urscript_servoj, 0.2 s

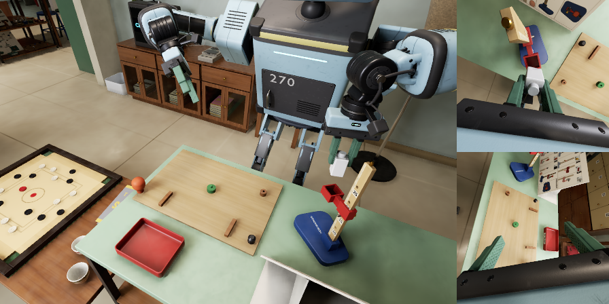R joints -20 97 55 131 114 -47 -79, 427 -243 305, 37 65 -66, 73 24 64, 110. L joints 149 41 -116 114 106 -79 79, 460 198 261, 7 6 -100, 23 -97 -4, 29. Torso joints 416. Base. Camera 986 136 638, -71 -31 -63, -44 90 4
servoj([-0.3555, 1.6846, 0.9596, 2.2855, 1.9898, -0.8172, -1.3719]) # right
rq_move(0) # right
servoj([2.5964, 0.7106, -2.0305, 1.9938, 1.8544, -1.3764, 1.3849]) # left
rq_move(188) # left
set_torso([0.416])
set_base([0.000, 0.000, 0.0000])

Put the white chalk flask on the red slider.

servoj([-0.3645, 1.6855, 0.9524, 2.2850, 1.9853, -0.8091, -1.3765]) # right
servoj([2.5617, 0.7182, -2.0527, 1.9612, 1.8534, -1.3497, 1.6480]) # left
rq_move(255) # left
set_torso([0.418])
